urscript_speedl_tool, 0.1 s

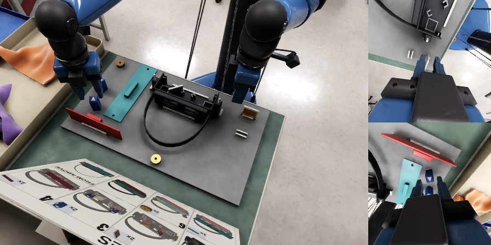R -233 549 414, 0 100 0, -99 0 -14, 38. L 158 530 403, -1 100 -1, 26 1 97, 24. Base. Camera 632, 2 86 51, 100 -3 0

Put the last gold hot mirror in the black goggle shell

speedl(in_tool([0.000, 0.000, 0.000, 0.00, 0.00, 0.00]), a=5) # right
rq_move(152) # right
speedl(in_tool([-0.117, 0.004, 0.029, -0.02, -0.01, 0.41]), a=5) # left
rq_move(191) # left
set_base([0.000, 0.000, 0.00])
